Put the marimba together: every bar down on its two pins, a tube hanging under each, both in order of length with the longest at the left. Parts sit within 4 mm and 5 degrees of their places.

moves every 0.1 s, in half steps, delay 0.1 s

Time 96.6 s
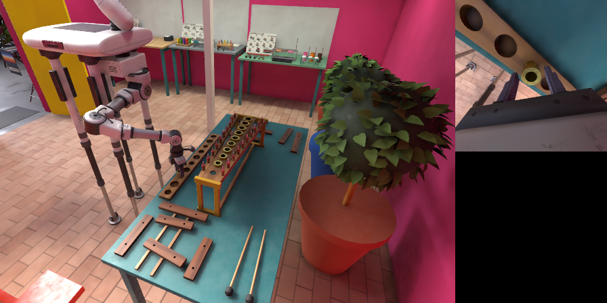C536 R436725508500600499556499417053e352637493

hold
hold
hold
hold
hold
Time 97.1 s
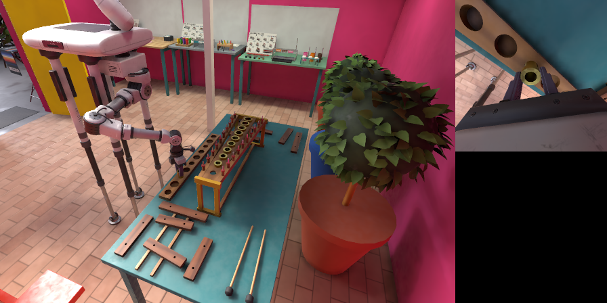C536 R436725508500600499556499417036e353637493

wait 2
R502480499
R502460499
R505442495
R511432489
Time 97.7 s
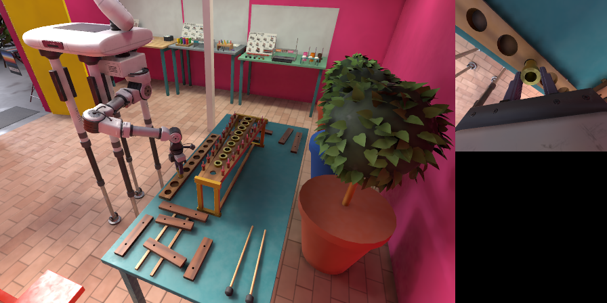C536 R436720508500600499556499417036e352635493

R526416474
R542404462e523460494
R550396453
R553394451
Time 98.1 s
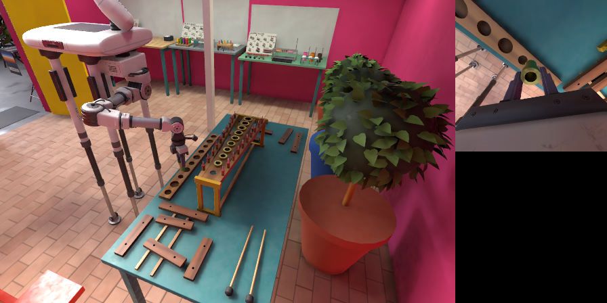C536 R442702502500600499556499417036e354627492

R553392451
R555390450
R556392448
R560396445
